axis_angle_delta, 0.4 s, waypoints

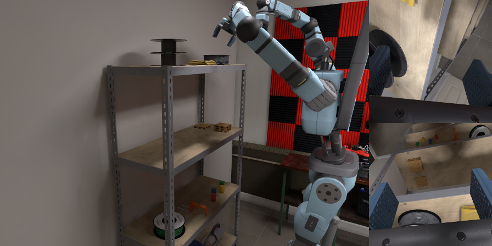R 428 -64 1777, 0 0 -100, 0 100 0, 94. L 573 162 1737, 50 0 -87, -87 0 -50, 94. Camera -85 1550 1621, 53 -81 -23, -84 -55 0

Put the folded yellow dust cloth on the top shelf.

done
